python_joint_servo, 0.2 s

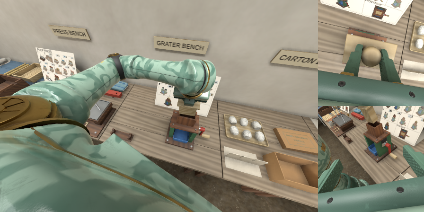R joints -23 64 30 115 -71 85 -94, 340 -313 1148, 21 91 -35, 97 -24 -5, 110. L joints 77 29 -75 127 105 -138 -23, 426 96 1117, 49 6 -87, 28 -95 10, 31. Torso joints 424. Base. Camera 103 40 1454, 52 34 -79, 55 -84 0
right.servo_j([-0.402, 1.114, 0.517, 2.006, -1.242, 1.490, -1.634])
right.gripper.move(0.110)
left.servo_j([1.351, 0.501, -1.307, 2.211, 1.831, -2.415, -0.398])
left.gripper.move(0.031)
torso.move(0.424)
base.move(0.000, 0.000, 0.000)

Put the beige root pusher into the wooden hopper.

left.servo_j([1.311, 0.477, -1.300, 2.189, 1.786, -2.413, -0.417])
left.gripper.move(0.001)
